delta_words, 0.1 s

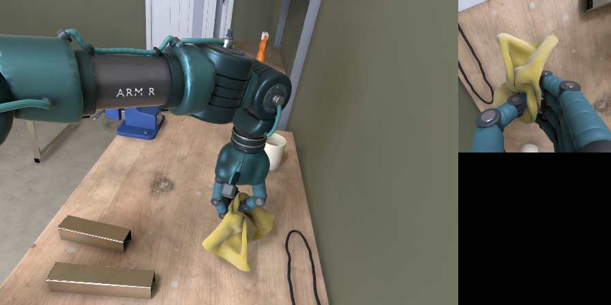R 67 411 427, 0 100 0, -96 0 28, 0, tips 0 -13 143, 35 -4 144, 12 3 148, -12 2 147, -35 -4 144. Camera 552, 8 56 83, 99 -13 0

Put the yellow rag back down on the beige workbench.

R right 30 down 44 near 10 tipright 1t500509496i500500501m500492497r500494498l500499501
